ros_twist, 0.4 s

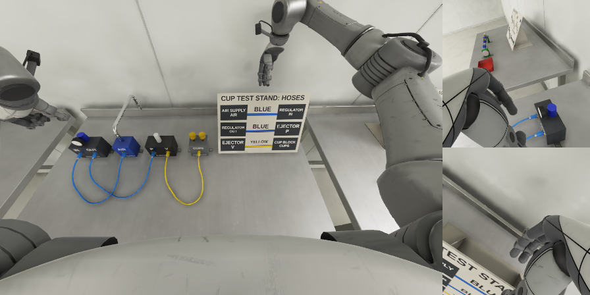R 717 -200 1140, -52 -1 -86, 86 1 -52, 48, tips 13 18 134, 25 83 135, 7 83 135, -11 83 131. L 475 519 1171, 35 3 -94, 10 -100 0, 15, tips 16 -29 122, 18 -72 124, 7 -47 80, -11 -43 71. Base. Camera 128 0 1507, 57 -1 -82, -2 -100 0

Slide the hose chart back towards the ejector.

right_twist: {linear: {x: -0.049, y: 0.001, z: -0.093}, angular: {x: 0.00, y: 0.00, z: 0.00}}
right_gripper: {position: 0.048}
right_thumb: {thumb_x: 0.000, thumb_y: 0.000, thumb_z: 0.000}
right_index: {index_x: 0.000, index_y: 0.000, index_z: 0.000}
right_middle: {middle_x: 0.000, middle_y: 0.000, middle_z: 0.000}
right_ring: {ring_x: 0.000, ring_y: 0.000, ring_z: 0.000}
left_twist: {linear: {x: 0.000, y: 0.000, z: 0.000}, angular: {x: 0.00, y: 0.00, z: 0.00}}
left_gripper: {position: 0.015}
left_thumb: {thumb_x: 0.000, thumb_y: 0.000, thumb_z: 0.000}
left_index: {index_x: 0.000, index_y: 0.000, index_z: 0.000}
left_middle: {middle_x: 0.000, middle_y: 0.000, middle_z: 0.000}
left_ring: {ring_x: 0.000, ring_y: 0.000, ring_z: 0.000}
cmd_vel: {linear: {x: 0.000, y: 0.000}, angular: {z: 0.000}}
